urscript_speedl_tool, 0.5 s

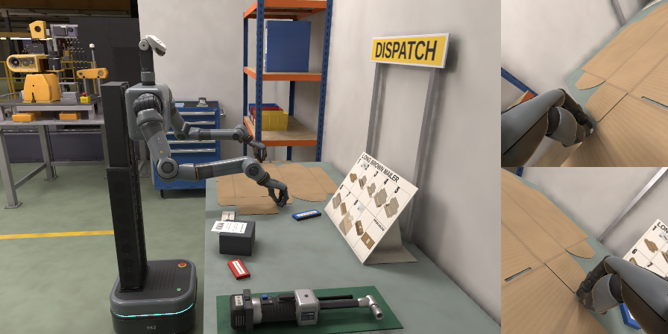R 133 656 1477, 14 99 3, 95 -14 26, 0, tips 15 45 122, 24 50 124, 6 50 124, -13 52 121. L 71 657 2114, 14 99 -1, -99 14 8, 0, tips 16 -45 122, 24 -51 125, 6 -50 124, -13 -52 121. Base. Camera 1522, 0 31 95, 100 -1 0

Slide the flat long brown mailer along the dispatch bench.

speedl(in_tool([0.106, -0.049, -0.007, 0.00, 0.00, -0.02]), a=5) # right
rq_move(255) # right
set_thumb([0.000, 0.000, 0.000]) # right
set_index([0.000, 0.000, 0.000]) # right
set_middle([0.000, 0.000, 0.000]) # right
set_ring([0.000, 0.000, 0.000]) # right
speedl(in_tool([-0.081, 0.086, -0.005, 0.00, -0.01, -0.02]), a=5) # left
rq_move(255) # left
set_thumb([0.000, -0.002, -0.002]) # left
set_index([0.000, 0.000, 0.000]) # left
set_middle([0.000, 0.000, 0.000]) # left
set_ring([0.000, 0.000, 0.000]) # left
set_base([0.000, 0.000, 0.002])
